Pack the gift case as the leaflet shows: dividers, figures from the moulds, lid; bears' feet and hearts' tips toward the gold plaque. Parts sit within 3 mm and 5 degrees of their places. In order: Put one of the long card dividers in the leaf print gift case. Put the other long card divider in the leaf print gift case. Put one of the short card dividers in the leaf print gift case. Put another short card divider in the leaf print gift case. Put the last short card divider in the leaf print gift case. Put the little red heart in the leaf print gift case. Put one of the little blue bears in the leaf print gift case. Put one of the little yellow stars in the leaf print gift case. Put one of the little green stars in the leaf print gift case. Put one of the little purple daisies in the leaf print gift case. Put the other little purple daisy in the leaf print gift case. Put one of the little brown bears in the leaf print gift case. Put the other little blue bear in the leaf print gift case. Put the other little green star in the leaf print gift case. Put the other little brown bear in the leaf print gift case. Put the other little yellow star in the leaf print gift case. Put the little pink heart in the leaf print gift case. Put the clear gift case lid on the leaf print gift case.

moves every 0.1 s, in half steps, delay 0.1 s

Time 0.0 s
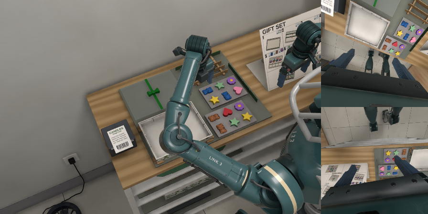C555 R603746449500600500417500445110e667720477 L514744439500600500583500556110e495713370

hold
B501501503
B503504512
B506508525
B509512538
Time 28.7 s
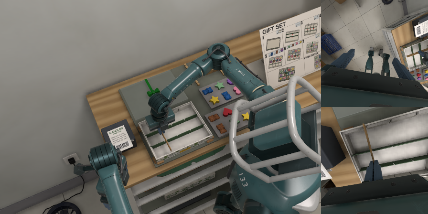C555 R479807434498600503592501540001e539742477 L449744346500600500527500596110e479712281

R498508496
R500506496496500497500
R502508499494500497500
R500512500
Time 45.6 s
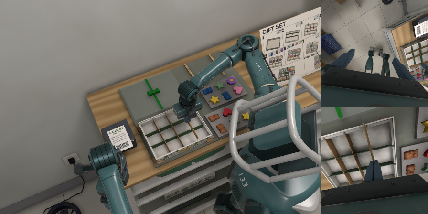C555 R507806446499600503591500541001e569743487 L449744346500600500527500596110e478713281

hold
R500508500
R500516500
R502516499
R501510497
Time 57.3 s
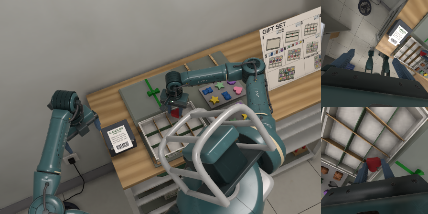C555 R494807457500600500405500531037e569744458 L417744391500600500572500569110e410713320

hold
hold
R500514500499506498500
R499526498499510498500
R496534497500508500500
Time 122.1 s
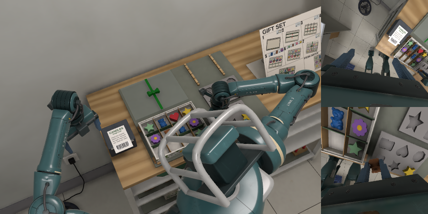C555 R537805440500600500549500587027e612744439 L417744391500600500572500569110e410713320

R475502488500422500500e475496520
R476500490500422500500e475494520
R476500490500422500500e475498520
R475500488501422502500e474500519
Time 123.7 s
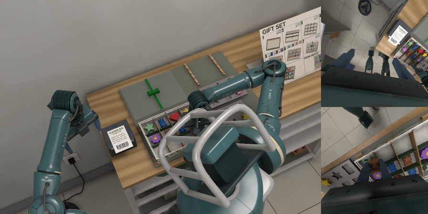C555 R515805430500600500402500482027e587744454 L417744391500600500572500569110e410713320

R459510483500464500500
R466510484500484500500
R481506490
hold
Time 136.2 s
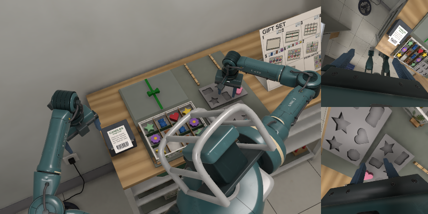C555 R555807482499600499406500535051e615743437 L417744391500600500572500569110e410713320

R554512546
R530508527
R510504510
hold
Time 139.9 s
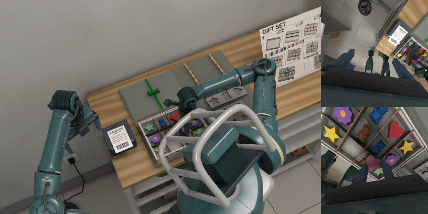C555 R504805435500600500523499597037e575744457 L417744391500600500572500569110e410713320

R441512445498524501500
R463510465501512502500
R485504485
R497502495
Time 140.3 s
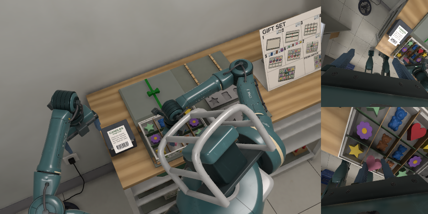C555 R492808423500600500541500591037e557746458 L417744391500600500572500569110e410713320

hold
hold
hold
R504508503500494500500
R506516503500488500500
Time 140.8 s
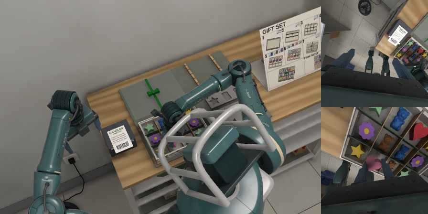C555 R491808422500600500541500591037e557746458 L417744391500600500572500569110e410713320

R506524503
R503528501
R500526500500502500500
R496518500500506500500
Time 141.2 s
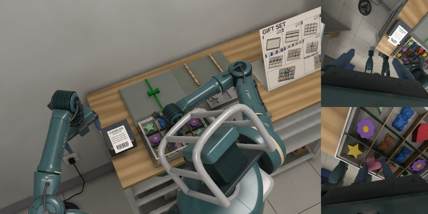C555 R492813423500600500536500593037e558748458 L417744391500600500572500569110e410713320

R498514501
R498510501500504500500
R500506500
hold
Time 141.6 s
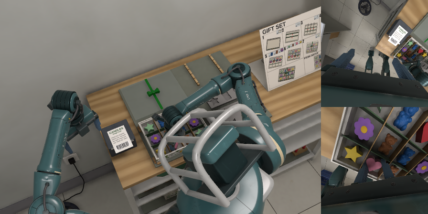C555 R492816423500600500539500592037e557750458 L417744391500600500572500569110e410713320

hold
hold
R500500500500500500514
R500500500500500500504
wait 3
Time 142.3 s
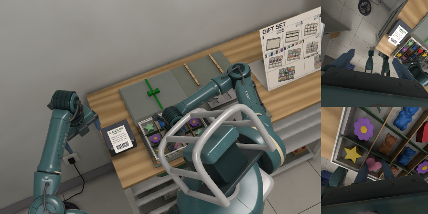C555 R492816423500600500540500592037e557750458 L417744391500600500572500569110e410713320

hold
R500496500505502497500
R500490500517502493500
R500488500524500489500
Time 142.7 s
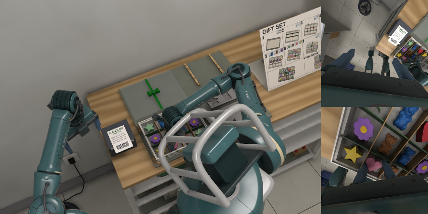C555 R492816423501600502540498591041e556750458 L417744391500600500572500569110e410713320

R501488502527498488500
R502492504522500490500
R504496507
R504500507504500498500
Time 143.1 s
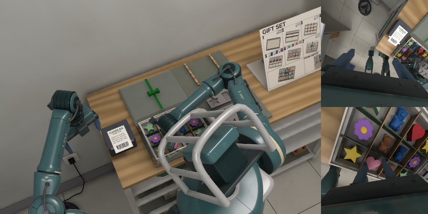C555 R492814423508598519539480590041e547747457 L417744391500600500572500569110e410713320

R504500507
R501494502496500502500
R500484500489500506500
R499474498481500508500
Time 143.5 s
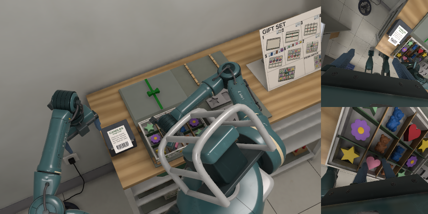C555 R493813424508598518540480590041e550747457 L417744391500600500572500569110e410713320

R499466498478500510500
R496462505480498509500
R493468520488492504500e522478502
R484478545496484500500e512482501
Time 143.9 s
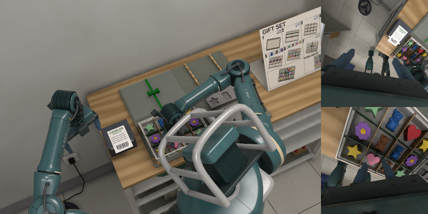C555 R492807424502600506540494592041e556745458 L417744391500600500572500569110e410713320

R477492571499474498500
R471502590497466499493
R465506596497464499500
R463506600498462501500
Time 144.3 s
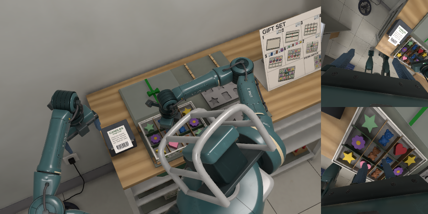C555 R488804438502600503523496597037e558743458 L417744391500600500572500569110e410713320

R466506600498462501500
R466506602498462501500
R463506604498462501500
R461504605500462500500
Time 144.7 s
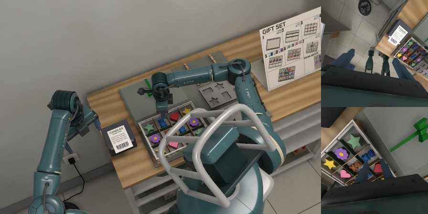C555 R481805459501600501497499600034e555744458 L417744391500600500572500569110e410713320

R460502603501462502500
R462502602501464502500
R466508600498468501500
R474510582500478500500
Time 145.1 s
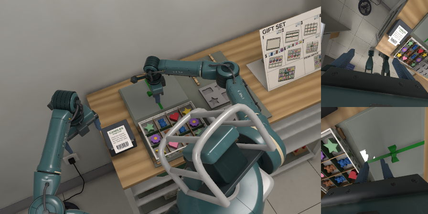C555 R473806481500600500470500596034e543746456 L417744391500600500572500569110e410713320

R483508557
R492502532503496501500
R498502513
hold
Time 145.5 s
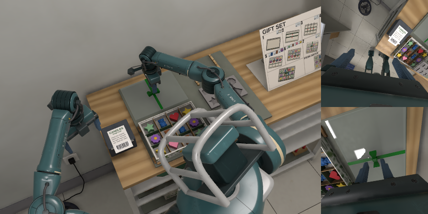C555 R469807494500600499461501592034e531747452 L417744391500600500572500569110e410713320

hold
hold
hold
R499510498
R499520498
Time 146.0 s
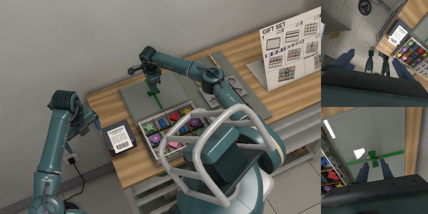C555 R469807494500600500461500592034e531747452 L417744391500600500572500569110e410713320

R499534498
R499538498
R502530499
R503516501500500500473
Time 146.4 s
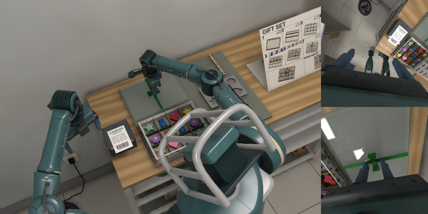C555 R469814494500600500461500592034e530750451 L417744391500600500572500569110e410713320

R501504502
hold
R497498499
R497494499
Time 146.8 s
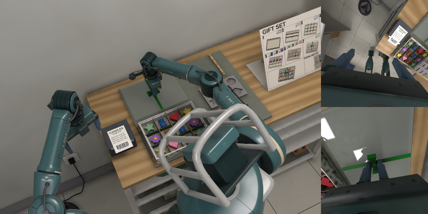C555 R469816494500600500461500592016e530751451 L417744391500600500572500569110e410713320

R498480501
R498462501
R499440498
R502430492
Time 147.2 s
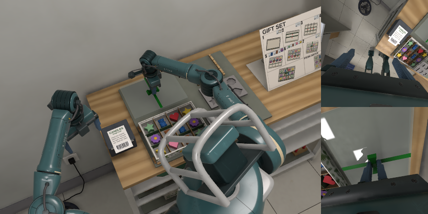C555 R469812494500600500461500592015e530749451 L417744391500600500572500569110e410713320

R513442470
R527462445498500501500
R537484425
R540494419496498500500e577490520
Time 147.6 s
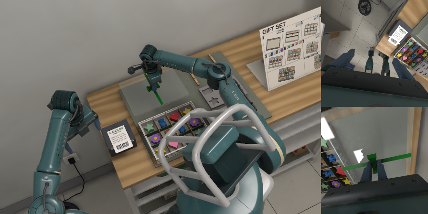C555 R471800488500600500461500592015e539744455 L417744391500600500572500569110e410713320

R540500415
R539500413
R539504413497500499500
R540504415496500500500
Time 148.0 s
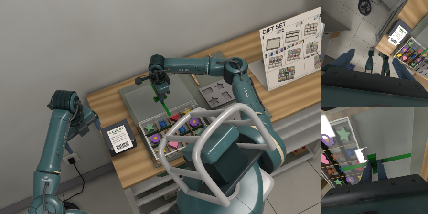C555 R480799470499600499460501592015e554742458 L417744391500600500572500569110e410713320

R539506413
R538510411
R536514415497500499500
R533518423
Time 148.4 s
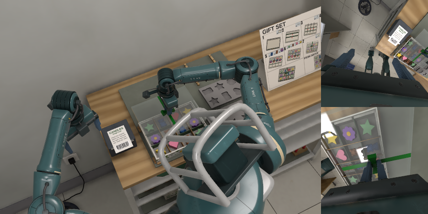C555 R488801453499600498460502592015e563743458 L417744391500600500572500569110e410713320

R522514447
R512510471
hold
hold
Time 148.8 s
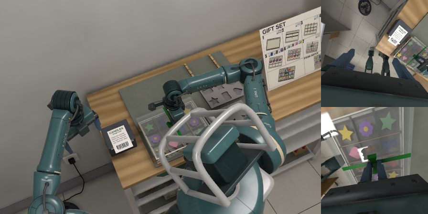C555 R493803441499600497460503592015e566744458 L417744391500600500572500569110e410713320

hold
hold
hold
R503506501e503492501
R505512502e504496500
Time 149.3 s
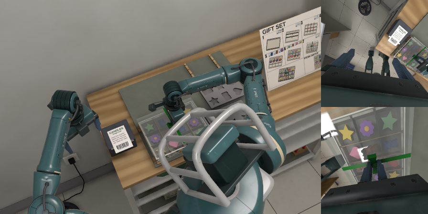C555 R493804441499600496460503592015e566745458 L417744391500600500572500569110e410713320

R505512502
R503508501
R499504498
R497502495
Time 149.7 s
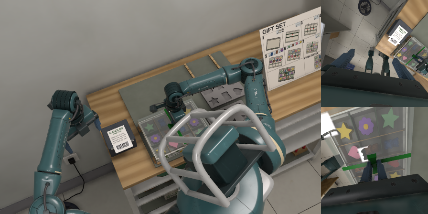C555 R494806441499600496460503591015e567744458 L417744391500600500572500569110e410713320

R497504495
R499506498504500500500
R500506500506500499500
R500506500
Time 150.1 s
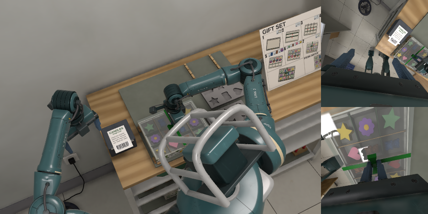C555 R493807440500600498460501592015e566745458 L417744391500600500572500569110e410713320

R501508502502500499500
R503512501
R502512499
R502510499
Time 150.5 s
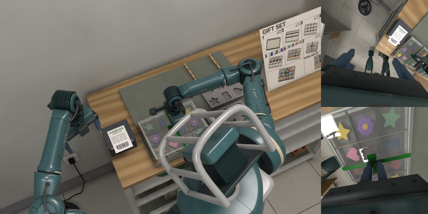C555 R493809440500600499460500592015e566745458 L417744391500600500572500569110e410713320

R502506499
R501504502
hold
hold
R501502502500500500515
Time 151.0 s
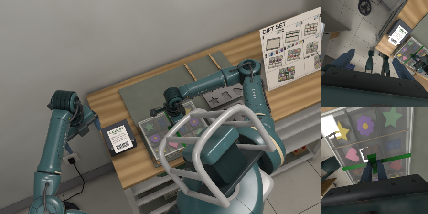C555 R493810440500600500460500592015e566746458 L417744391500600500572500569110e410713320

hold
R500500500
hold
hold
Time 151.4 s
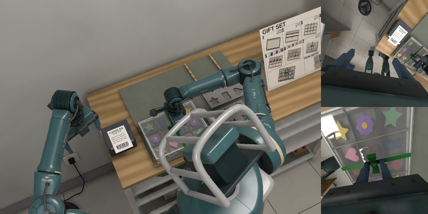C555 R494810440500600500460500592030e566746458 L417744391500600500572500569110e410713320

R500490500
R500478500
R500462500
R499450498
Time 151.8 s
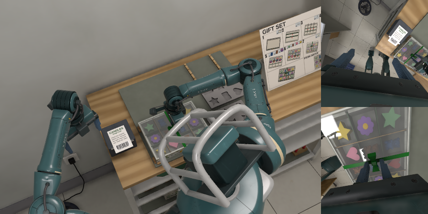C555 R493807440500600500460500592030e566745458 L417744391500600500572500569110e410713320

R491428496
R480412493
R465402485
R455406479500500500540
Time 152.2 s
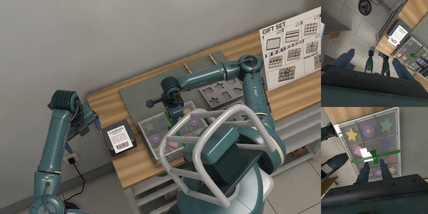C555 R491791439500600500460500592030e564740458 L417744391500600500572500569110e410713320

R458430482500500500540
R469454485500500500540e463472495
R485478492500500500540e482480496
R495494498500500500540
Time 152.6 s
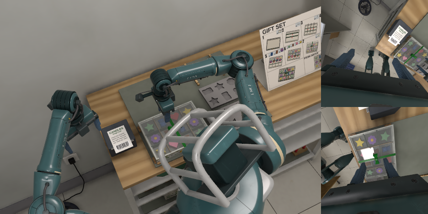C555 R483778436500600500460500592055e555733457 L417744391500600500572500569110e410713320

R498502501500500500540
R500500500500500500540
R500500500500500500532
hold
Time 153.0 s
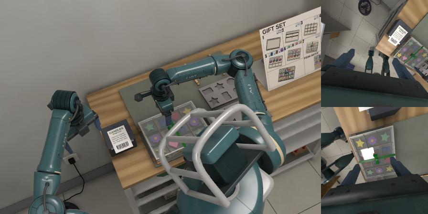C555 R483778436500600500460500592091e554732457 L417744391500600500572500569110e410713320

hold
hold
hold
hold
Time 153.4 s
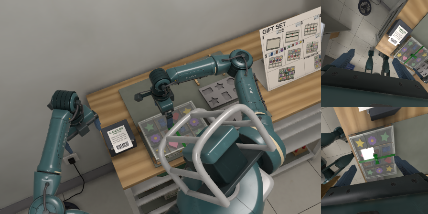C555 R483778436500600500460500592109e554732457 L417744391500600500572500569110e410713320

hold
hold
hold
hold
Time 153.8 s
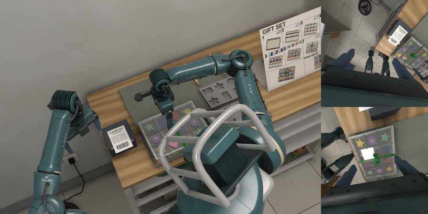C555 R483778436500600500460500592109e554732457 L417744391500600500572500569110e410713320

hold
hold
hold
hold
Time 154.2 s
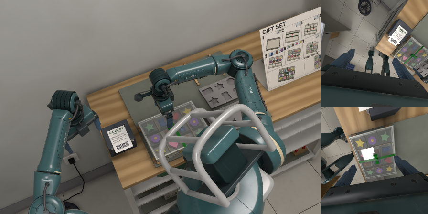C555 R483778436500600500460500592109e554732457 L417744391500600500572500569110e410713320

done
